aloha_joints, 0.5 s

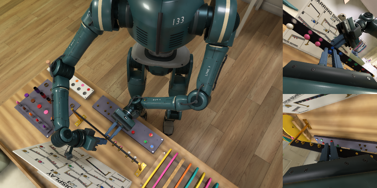R joints 43 36 -45 73 88 -92 -135, 467 -190 118, -25 54 -81, -43 -81 -40, 6. L joints 44 -3 -111 73 -53 -68 -39, 437 -171 115, 88 -48 0, -44 -80 41, 15. Torso joints 479. Base. Camera 698 47 1037, -47 -10 -88, -17 99 -3
[0.776, -0.049, -1.940, 1.277, -0.930, -1.195, -0.683, 0.13, 0.749, 0.631, -0.784, 1.280, 1.539, -1.604, -2.364, 0.06, 0.479, 0.000, 0.000, 0.000]

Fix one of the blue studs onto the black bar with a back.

[0.775, -0.040, -1.941, 1.292, -0.933, -1.201, -0.687, 0.27, 0.752, 0.630, -0.782, 1.274, 1.547, -1.612, -2.365, 0.15, 0.479, 0.000, 0.000, 0.000]
